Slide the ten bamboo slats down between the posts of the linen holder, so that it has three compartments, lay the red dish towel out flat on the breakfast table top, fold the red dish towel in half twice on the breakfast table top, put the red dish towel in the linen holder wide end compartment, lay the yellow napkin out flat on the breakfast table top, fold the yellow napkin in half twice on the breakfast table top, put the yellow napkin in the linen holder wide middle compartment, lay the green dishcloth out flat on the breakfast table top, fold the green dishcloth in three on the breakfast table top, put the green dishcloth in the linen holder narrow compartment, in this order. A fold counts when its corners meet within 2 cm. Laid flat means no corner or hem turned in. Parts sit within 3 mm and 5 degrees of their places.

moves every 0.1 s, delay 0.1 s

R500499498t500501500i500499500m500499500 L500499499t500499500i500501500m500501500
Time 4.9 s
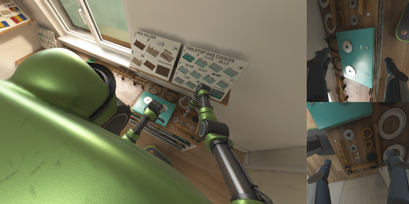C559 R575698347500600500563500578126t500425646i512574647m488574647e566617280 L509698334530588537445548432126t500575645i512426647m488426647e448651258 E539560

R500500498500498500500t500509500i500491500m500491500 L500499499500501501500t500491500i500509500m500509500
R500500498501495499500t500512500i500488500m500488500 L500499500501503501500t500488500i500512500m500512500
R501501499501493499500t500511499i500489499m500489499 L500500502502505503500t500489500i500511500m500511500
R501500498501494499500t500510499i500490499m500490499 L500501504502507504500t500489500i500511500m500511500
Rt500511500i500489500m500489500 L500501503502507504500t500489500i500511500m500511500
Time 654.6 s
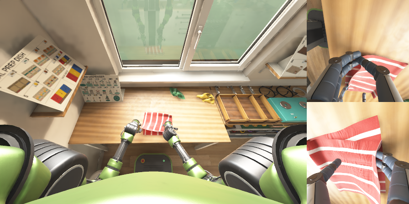C558 R527733326493598520481519404080t500451645i512548646m488548646e564652226 L467726320514599500492501600000t500503644i512499646m488498646e436651222 E500558

R504501500
hold
hold
hold
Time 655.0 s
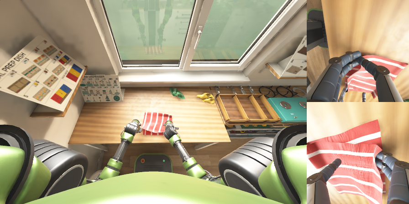C558 R528734326493598518481516403080t500451645i512548646m488548646e563652226 L467726320514599500492501600000t500503644i512499646m488498646e436651222 E500558

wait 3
R500501496t500505500i500495500m500495500
R499501493
R498502490t500505500i500495500m500495500
R498502488t500505500i500495500m500495500
R498502488t500505500i500495500m500495500
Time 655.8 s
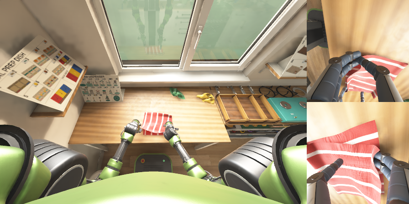C558 R528734325493598518481516403070t500456645i512543646m488543646e564652225 L467726320514599500492501600000t500503644i512499646m488498646e436651222 E500558

R498501488t500505500i500495500m500495500
R498501489t500505500i500495500m500495500
R498502489t500505500i500495500m500495500
R499502489t500505500i500495500m500495500
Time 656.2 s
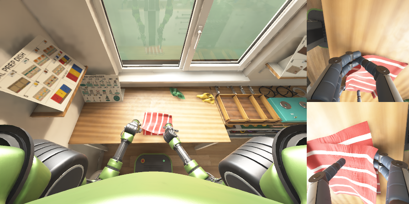C558 R527735321493598518481516403058t500462645i512537646m488537646e565651224 L467726320514599500492501600000t500503644i512499646m488498646e436651222 E500558

R498502490t500505500i500495500m500495500
R498502492t500505500i500495500m500495500
Rt500505500i500495500m500495500
Rt500505500i500495500m500495500
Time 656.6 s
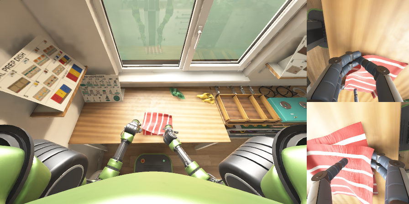C558 R527736318493598518481516403046t500468646i512531647m488531647e567651222 L467726320514599500492501600000t500503644i512499646m488498646e436651222 E500558

Rt500505500i500495500m500495500
Rt500505500i500495500m500495500
Rt500505500i500495500m500495500
Rt500505500i500495500m500495500
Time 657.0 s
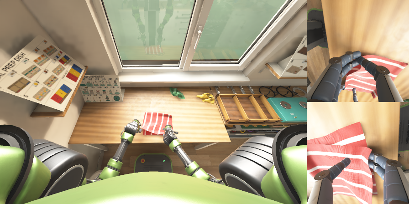C558 R527736318493598518481516403034t500474646i512526647m488526646e567650222 L467726320514599500492501600000t500503644i512499646m488498646e436651222 E500558

Rt500505500i500495500m500495500
Rt500505500i500495500m500495500
Rt500505500i500495500m500495500
Rt500505500i500495500m500495500
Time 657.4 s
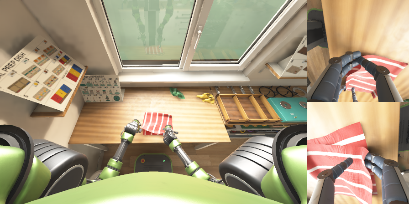C558 R527736318493598518481516403022t500480646i512520647m488520647e567650222 L467726320514599500492501600000t500503644i512499646m488498646e436651222 E500558

Rt500505500i500495500m500495500
Rt500505500i500495500m500495500
Rt500505500i500495500m500495500
Rt500505500i500495500m500495500
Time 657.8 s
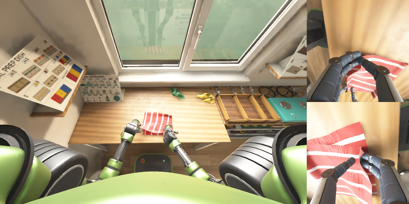C558 R527736318493598518481516403010t500486646i512514647m488514647e567650222 L467726320514599500492501600000t500503644i512499646m488498646e436651222 E500558

Rt500505500i500495500m500495500
Rt500505500i500495500m500495500
Rt500505500i500495500m500495500
Rt500505500i500495500m500495500
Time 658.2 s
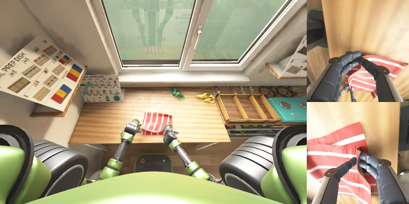C558 R527736318493598518481516403000t500492646i512508647m488509647e567650222 L467726320514599500492501600000t500503644i512499646m488498646e436651222 E500558

Rt500506500i500494500m500494500
Ri500493499m500494499
Rt500507497i500494498m500495498
Rt500519490i500484493m500485493
Rt500529482i500476487m500477488
Rt500532478i500473484m500474485
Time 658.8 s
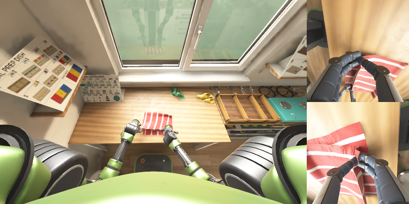C558 R527736318493598518481516403000t500495647i512506648m488505647e567650222 L467726320514599500492501600000t500503644i512499646m488498646e436651222 E500558

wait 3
R500498500m500476486
R501494502 L501496501500499500500
R502488506499501500500 L501492503500499501500
R503481512 L502486507
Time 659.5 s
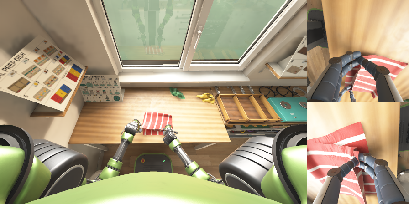C558 R527735318493598518481516403000t500496646i512504647m488504647e567650222 L467726320514599500492501600000t500503644i512499646m488498646e436651222 E500558

R504474517498501500500 L503482510500499502500
R504469521 L504478513
R504467521 L504477515
R504467521498500500500 L503478517500499501500
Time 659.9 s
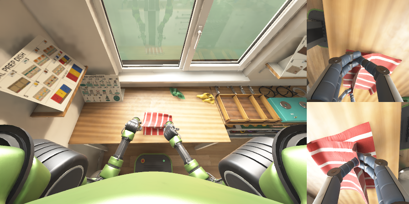C558 R528727324493598516480514403000t500496646i512504647m488504647e565651223 L468720323512599500491501600000t500503644i512499646m488498646e436652224 E500558

R505468521 L503479518500499502500
R507468522498501501500 L503478520
R509468524498501501500 L505476521
R511465527497500501500 L508473525
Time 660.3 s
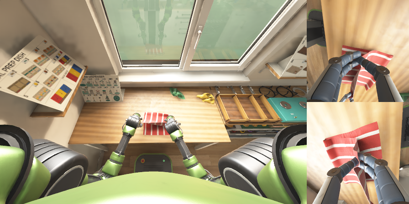C558 R530717330492599514480512403000t500496646i512504647m488504647e562652226 L469714329511599500490501599000t500503644i512499646m488497646e438653229 E500558

R512463529497500500500 L511472527
R513463529497500500500 L513472528
R513466526497500500500 L513473527
R512472521497500501500 L512477521
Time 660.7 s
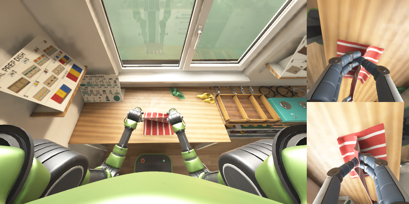C558 R533706340492599511479509403000t500496646i512504647m488504647e558653232 L473705338511599500490501599000t500503644i512499646m488497646e441654237 E500558

R511480515497499501500 L512482514
R510489505499500500500i500475486 L510490504503500500500
R508498497502500499500 L508498496506499501500
R507508488505501499500 L506507488509499501500
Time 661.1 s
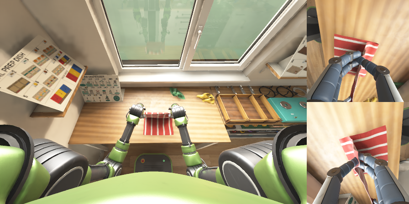C558 R537700344491599508480506402000t500496646i512504647m488504647e555654237 L476700342511599501490500599000t500503644i512499646m488497646e443654243 E500558

R506515482506501499500 L505513482511499501500
R505519479507501499500 L505517479511499501500
R504520478507500498500 L504520477511499501500
R502520478507500498500 L503521478510499501500
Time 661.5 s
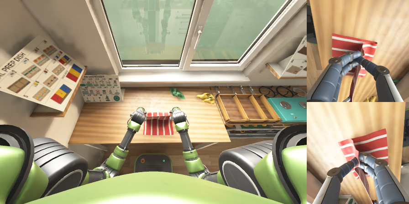C558 R539704339492599515479513403000t500496646i512504647m488504647e557653231 L478704338509599512488489599000t500503644i512499646m488497646e439654236 E500558

R501521479508501498500 L502523478510499500500
R500523478508501498500 L501524478509499500500
R499525478508501499500 L500525478509499500500
R499525478508501499500 L500525478508500501500
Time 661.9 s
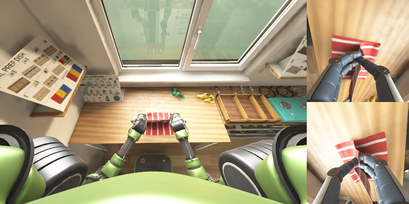C558 R539711333495597523479521405000t500496646i512504647m488504647e560651222 L478711331508597523487479597000t500503644i512499646m488497646e434652228 E500558

R499525479508501499500 L500525479508500501500
R499524481508501498500 L500525481508500501500
R500524483507500498500 L500524484507499500500
R499523484506500499500 L499524486506499500500
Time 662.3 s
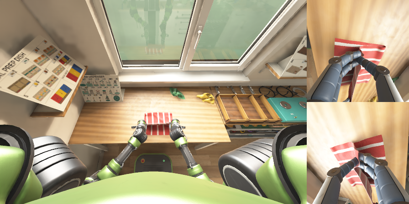C558 R539719327497595531478530407000t500496646i512504647m488504647e564649216 L478719325507595531487470595000t500503644i512499646m488497646e428651224 E500558

R499521486 L499522488
R499521487503500500500 L499521490503500500500
R499520490 L499519491502500500500
R500517493502500500500 L499516493502500500500
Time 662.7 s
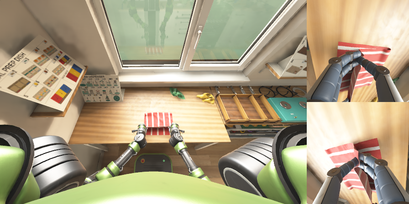C558 R539726323497594535478534408000t500496646i512504647m488504647e567648213 L478726322507593535487466593000t500503644i512499646m488497646e425650224 E500558

R500512496 L500513495
R500507498 L500508497501500500500
hold
R500501499
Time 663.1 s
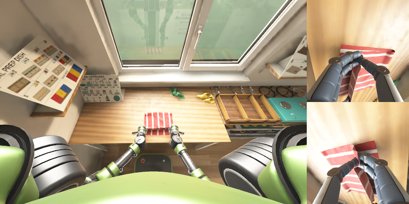C558 R539730322497593537479535409000t500496646i512504647m488504647e568648214 L478730320506593537487464592000t500503644i512499646m488497646e425650224 E500558

hold
hold
R500501498 L500501499499500500500
R500502497499500500500 L500502498498500500500
R500504495497500500500 L500504496497500500500
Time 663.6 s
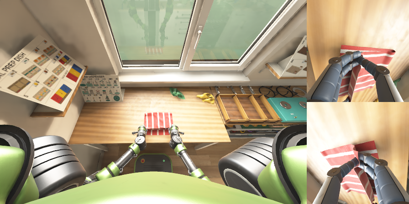C558 R539730322497593537478535409000t500496646i512504647m488504647e568648214 L478731320506593536487465593000t500503644i512499646m488497646e425650224 E500558

R500506494495500501500 L500506495495500500500
R500507493494500501500 L500508494494501500500
R500508493494500501500 L500508495494501499500
R500507494494499501500 L500508495494501499500
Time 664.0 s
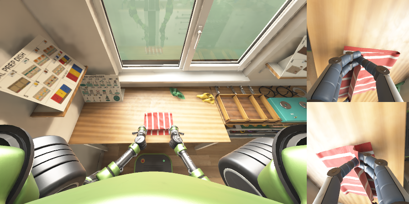C558 R539732320497595532478531407000t500496646i512504647m488504647e568648214 L478733319507595532487469594000t500503644i512499646m488497646e425650225 E500558

R501507495494499501500 L499507495494501499500
R501507495493499502500 L499508495494500499500
R500508495493500502500 L499508496494500499500
R500507495494500501500 L499507497494500500500
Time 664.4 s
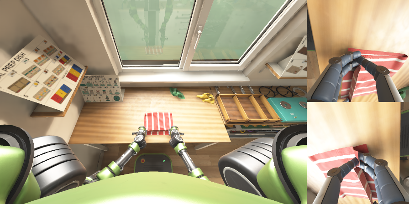C558 R539735318495597525479524405000t500496646i512504647m488504647e566648214 L478735317508596525487476596000t500503644i512499646m488497646e426651224 E500558

L499505498
R501502498498500500500 L499503498497501500500
R500501499
L500500499
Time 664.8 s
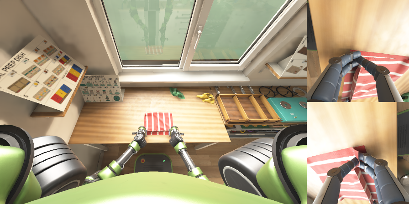C558 R539736317494598521479520404000t500496646i512504647m488504647e565648215 L478737316508597521488480597000t500503644i512499646m488497646e428651225 E500558

hold
hold
R500499498498500500500t500529480i500476486 L500499499499500500500t500490495
R499499497497499500500t500519487i500485491m500486491 L500498497498500501500t500497497i500502498m500503497
R499498496495499500500t500497496i500504497m500504497 L500497495495500501500t500511500i500488500m500490499
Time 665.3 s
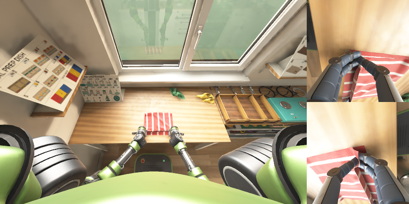C558 R539737317494598521479519404000t500496646i512504647m488504647e565649215 L478737316508598520488481597000t500503644i512499646m488497646e428651225 E500558

R499497494494499500500t500482500i500515499m500516500 L500496493494500501500t500520502i500480501m500481500
R499497493493500499500t500479501i500519500m500520501 L501496492492500501500t500521503m500480501
R499498493492500499500i500516501m500517501 L501497492492501502500i500487501m500487501
R499499493492500500500t500493501i500508501m500508501 L501498492492501501500t500505500i500494500
